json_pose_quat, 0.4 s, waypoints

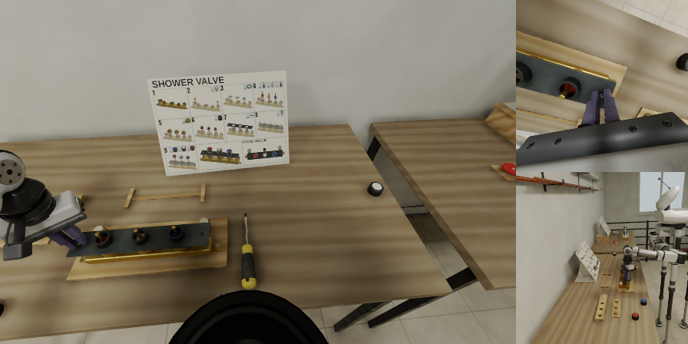R 511 366 98, 2 1 -100, -50 87 0, 9. Base. Head -6 47. Camera 249 -8 557, 68 -7 -73, -10 -100 0
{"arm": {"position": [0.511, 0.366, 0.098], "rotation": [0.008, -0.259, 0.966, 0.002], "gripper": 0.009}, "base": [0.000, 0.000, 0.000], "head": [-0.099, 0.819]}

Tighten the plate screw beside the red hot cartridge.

{"arm": {"gripper": 0.024}}
